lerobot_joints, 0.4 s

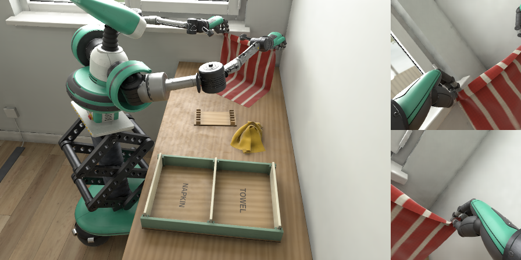R joints 115 39 -103 61 88 -20 15, 811 -222 247, 54 16 -83, 79 23 56, 0, tips 16 53 120, 24 58 126, 3 52 124, -12 51 122, -27 53 110. L joints 106 28 -88 92 19 -68 81, 718 48 251, 64 3 -76, -76 -5 -64, 0, tips 12 -53 119, 24 -54 125, 3 -60 126, -13 -52 122, -28 -53 109. Torso joints 178. Base. Camera -324 -1186 975, 43 62 -66, 82 -57 0
{"right_j1.pos": 115.3, "right_j2.pos": 38.7, "right_j3.pos": -103.3, "right_j4.pos": 60.9, "right_j5.pos": 87.8, "right_j6.pos": -20.0, "right_j7.pos": 14.6, "right_grip.pos": 0, "right_thumb_x.pos": 16.4, "right_thumb_y.pos": 53.0, "right_thumb_z.pos": 119.5, "right_index_x.pos": 23.9, "right_index_y.pos": 58.2, "right_index_z.pos": 125.7, "right_middle_x.pos": 3.2, "right_middle_y.pos": 52.5, "right_middle_z.pos": 123.9, "right_ring_x.pos": -12.3, "right_ring_y.pos": 51.1, "right_ring_z.pos": 121.8, "right_little_x.pos": -27.2, "right_little_y.pos": 53.0, "right_little_z.pos": 109.5, "left_j1.pos": 106.0, "left_j2.pos": 28.0, "left_j3.pos": -87.9, "left_j4.pos": 91.5, "left_j5.pos": 19.1, "left_j6.pos": -68.4, "left_j7.pos": 80.8, "left_grip.pos": 0, "left_thumb_x.pos": 12.4, "left_thumb_y.pos": -53.2, "left_thumb_z.pos": 118.7, "left_index_x.pos": 24.2, "left_index_y.pos": -54.3, "left_index_z.pos": 124.9, "left_middle_x.pos": 3.3, "left_middle_y.pos": -59.9, "left_middle_z.pos": 125.9, "left_ring_x.pos": -12.5, "left_ring_y.pos": -51.6, "left_ring_z.pos": 121.7, "left_little_x.pos": -27.6, "left_little_y.pos": -53.5, "left_little_z.pos": 109.1, "t1.pos": 178.2, "forward.pos": 0.0, "left.pos": 0.0, "turn_left.pos": 0.0}

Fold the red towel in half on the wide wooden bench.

{"right_j1.pos": 112.3, "right_j2.pos": 37.6, "right_j3.pos": -106.1, "right_j4.pos": 60.1, "right_j5.pos": 82.4, "right_j6.pos": -14.3, "right_j7.pos": 20.6, "right_grip.pos": 0, "right_thumb_x.pos": 20.3, "right_thumb_y.pos": 77.6, "right_thumb_z.pos": 103.5, "right_index_x.pos": 19.3, "right_index_y.pos": 34.9, "right_index_z.pos": 114.6, "right_middle_x.pos": 4.3, "right_middle_y.pos": 44.9, "right_middle_z.pos": 119.9, "right_ring_x.pos": -12.3, "right_ring_y.pos": 50.6, "right_ring_z.pos": 121.8, "right_little_x.pos": -27.9, "right_little_y.pos": 53.6, "right_little_z.pos": 109.5, "left_j1.pos": 101.4, "left_j2.pos": 27.8, "left_j3.pos": -90.1, "left_j4.pos": 91.0, "left_j5.pos": 10.5, "left_j6.pos": -68.1, "left_j7.pos": 86.2, "left_grip.pos": 0, "left_thumb_x.pos": 19.6, "left_thumb_y.pos": -76.8, "left_thumb_z.pos": 103.1, "left_index_x.pos": 19.6, "left_index_y.pos": -36.1, "left_index_z.pos": 115.3, "left_middle_x.pos": 4.6, "left_middle_y.pos": -46.9, "left_middle_z.pos": 119.9, "left_ring_x.pos": -12.5, "left_ring_y.pos": -51.6, "left_ring_z.pos": 121.7, "left_little_x.pos": -27.6, "left_little_y.pos": -53.4, "left_little_z.pos": 109.1, "t1.pos": 179.2, "forward.pos": 0.0, "left.pos": 0.0, "turn_left.pos": 0.0}
